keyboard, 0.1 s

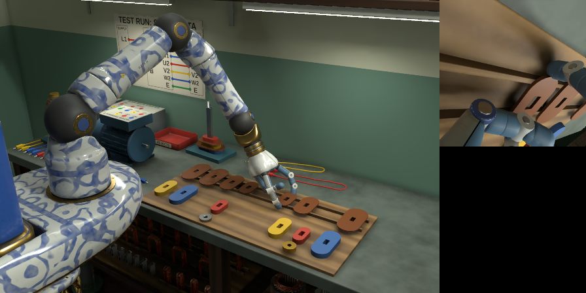R 153 680 1186, 41 86 -30, 69 -51 -51, 68, tips 0 29 102, 43 22 147, -43 23 147. Base. Camera 693, -1 39 92, 100 3 0

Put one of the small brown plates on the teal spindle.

> r6 w1 x16
